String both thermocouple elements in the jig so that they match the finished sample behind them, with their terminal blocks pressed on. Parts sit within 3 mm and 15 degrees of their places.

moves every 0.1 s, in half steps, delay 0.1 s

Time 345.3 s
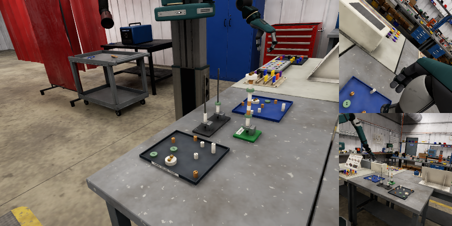C525 R609550515500600500567500426033t515522624i521570626m504572625e554424570

R499556445500506500500t500501500m500499501
R500574469i500499500m499500500
R499584487499502499500i500500499m500498500
R497588497i500499500
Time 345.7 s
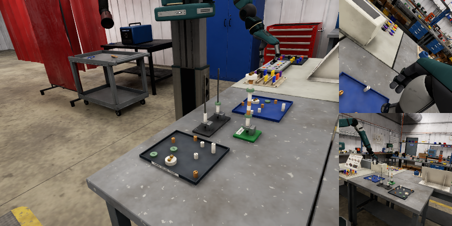C525 R609564507499600500565500424032t515523624i521569625m504571625e557438564

R499590501t500501500
R500590500i500501500
R501590501t500505499i500498499m500498499
R501588501t500501500i500499500m500499500
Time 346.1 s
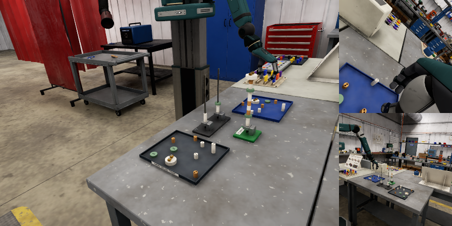C525 R609584507500600500565500424029t515525624i521569625m504570625e559456561

R500576500t500504500i500497500m500498500
R499562499t500498500i500502500m499500500
R499546501t500499500i500501500
R499530501i500501500
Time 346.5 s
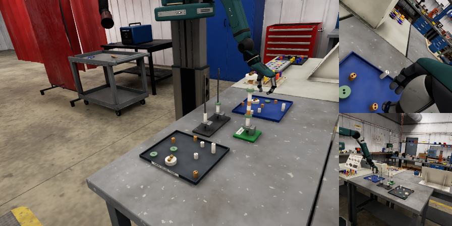C525 R609598506500600500565500424028t515526624i521569625m504569625e559470560

R499514501
R499504501m501500500
hold
hold
R500506500t500502500i500499500m500499500
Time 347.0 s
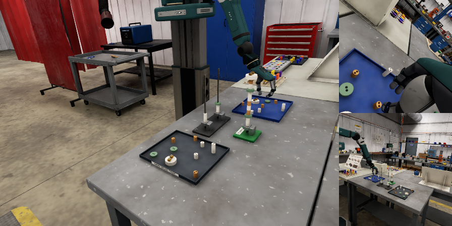C525 R609600507500600499565500424028t515525624i521569625m504569625e559471560

R499512499t500505499i500498499
R497518500t500501500i500499500
R497522500t500504500i500498500m500499500
R497528500t500499501i500502501
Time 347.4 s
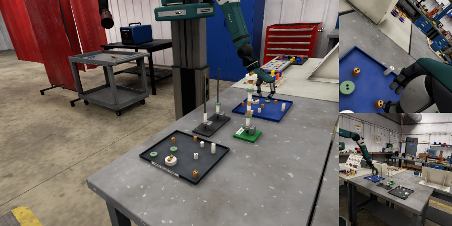C525 R609604507500600499565500424024t515528624i521567625m504568625e559475561

R499528499t500504500i500499500m500498500
R497530500t500501500m500499500
R497528500t500499500i500500501
R499526501i500498500m500499500
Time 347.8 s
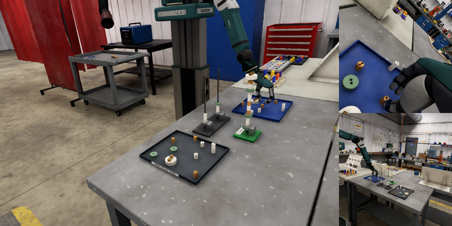C525 R608610506500600499564500424022t515530624i521567625m504566625e558482561

R500522500
R500516500
R500510500
hold
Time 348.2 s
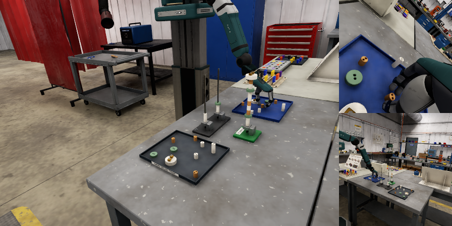C525 R609614506500600499564500424022t515528624i521565625m504565625e557487562

hold
R499500501
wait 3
Rt500505500i500496500m500495500
hold
Rt500505500i500496500m500495500
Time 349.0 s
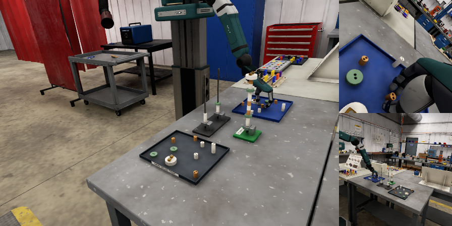C525 R609614506500600499564500424018t515530624i521563625m504563625e557487562

Rt500504500i500496500m500495500
Rt500504500i500496500m500495500
Rt500504500i500496500m500495500
Rt499500500i500495500m500499500
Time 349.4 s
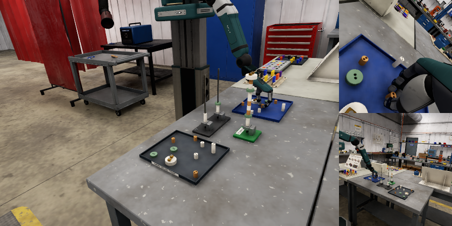C525 R609614506500600499564500424008t515534625i521559625m504557626e557487562

Rt500504498i500499499m500499499
Rt501508497i500497498m500498498
Ri500498499m500498499
hold
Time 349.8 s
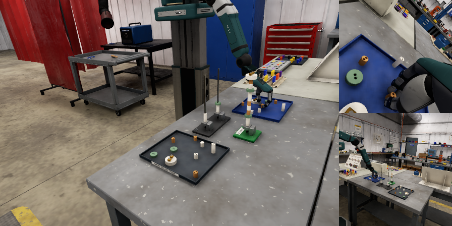C525 R609614506500600499564500424007t515536624i521558625m504557625e557487562

hold
R500484500i499496499m500497499
R500468500t500505499
R500452500
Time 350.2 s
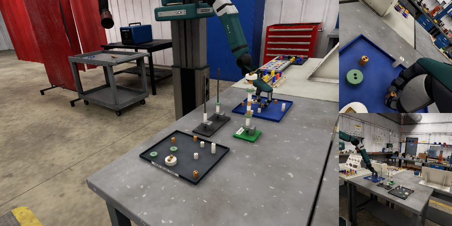C525 R609612506500600499564499424006t516536624i521558626m504557625e558483562

R500442500
R500430500
R499426501
R499424501
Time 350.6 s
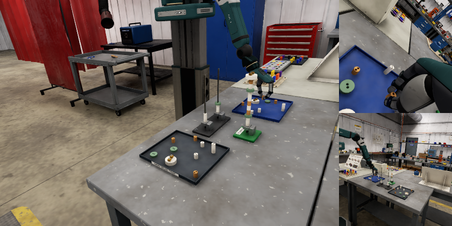C525 R609599506500600499564499424006t515536624i521558625m504557625e559468560

R499424499
R500424497
R501426499
R501426501
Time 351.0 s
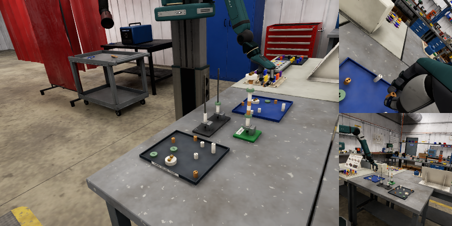C525 R608582506500600499564499424006t515536624i521558625m504557625e558452561

R501426501
R500424500
R499424499
R499426499
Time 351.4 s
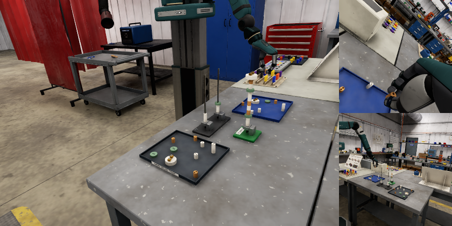C525 R609566506500600499564499424006t515536624i521558625m504557625e556438564

R500428500
R500434500
R500444500
R500460500
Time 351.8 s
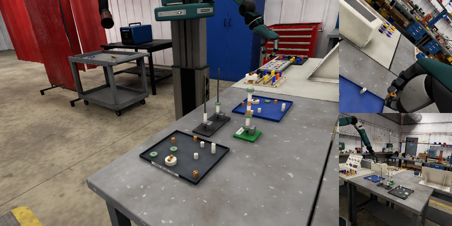C525 R609551506500600499564499424006t515536624i521558625m504557625e553427567

R500472500
R500486500
hold
hold
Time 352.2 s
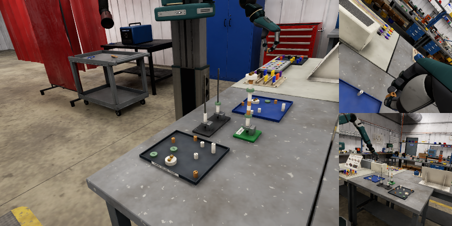C525 R608546506500600499564500424006t515536624i521558625m504557625e552424568

hold
B502500500
B507500500
B513500500
B518500500
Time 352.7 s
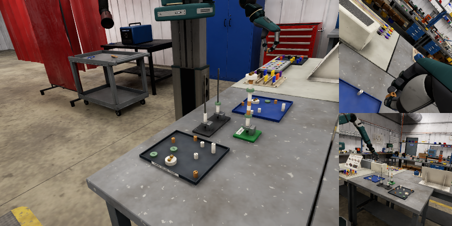C525 R608546505500600499564500424006t515536624i521558625m504557625e551424566

R499500499 B523500500
B528500500
B533500500
B537500500
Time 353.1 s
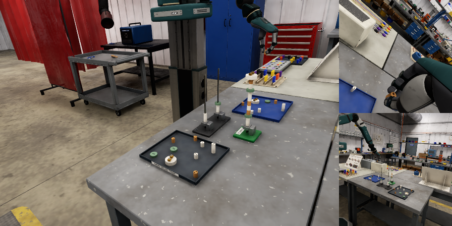C525 R601546496500600499564500424006t515536624i521558625m504557625e543424557

B541500500
B546500500
B551500501
B554500501
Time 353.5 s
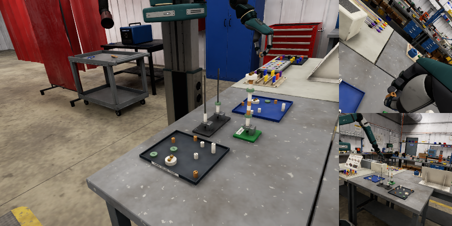C525 R590546482500600499564500424006t515536624i521558625m504557625e531424541

Rt499506498i500496498m500498499 B557500500
B561500500
B564500500
B566500500
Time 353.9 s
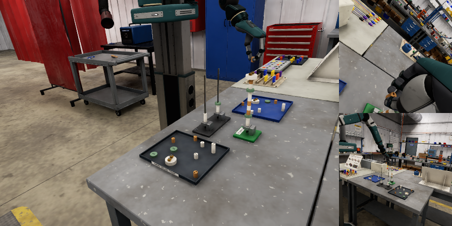C525 R574546461500600499565500424006t515536624i521557625m504557625e516424520

B568500500
B570500501
B572500501
B574500500
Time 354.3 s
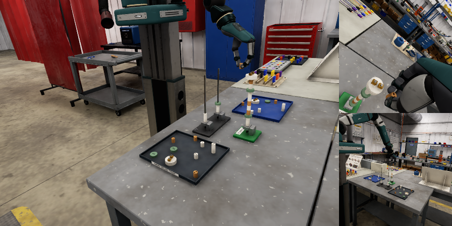C525 R556546438500600499565500424006t514536624i521557625m504557625e497424496

B575500500
B574500500
B574500501
B575500501
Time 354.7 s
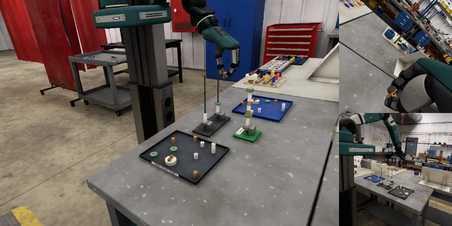C525 R536546412500600499565500424006t514536624i521557625m504557625e477424471

B574500500
B573500500
B572500500
B570500501
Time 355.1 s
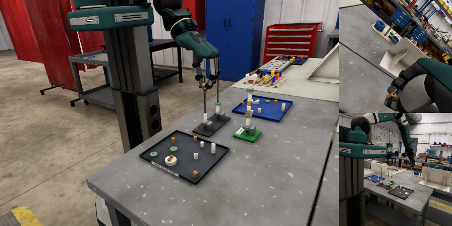C525 R517546386500600499565500424006t514536624i521557625m504557625e458424445

B568500500
Rt501506499 B565500500
B563500500
B560500501
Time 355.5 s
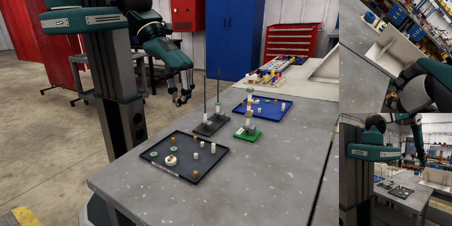C525 R499546363500600499565500424006t515536624i521557625m504557625e441424422

B557500501
B552500500
B548500500
B545500500
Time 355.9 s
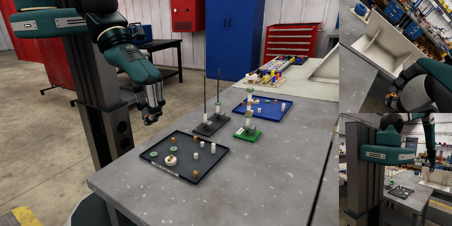C525 R485546344500600499565500424006t515536625i521557625m504557625e427424404

B541500500
B536500500
B532500500
B527500500
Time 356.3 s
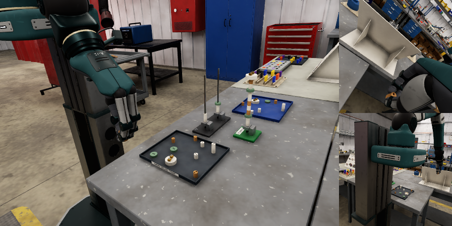C525 R477546333499600499565500424006t515536625i521557625m504557625e417425391

B522500500
B516500500
B511500500
B506500500
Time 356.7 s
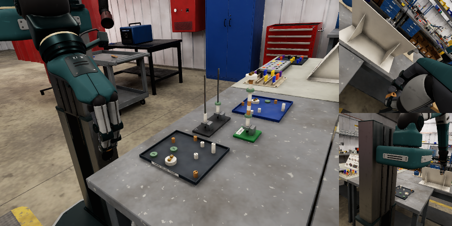C525 R472546326499600499564500423006t515536625i521557625m504557625e413425385

B502500502
B501500507
B501500516
B502500525
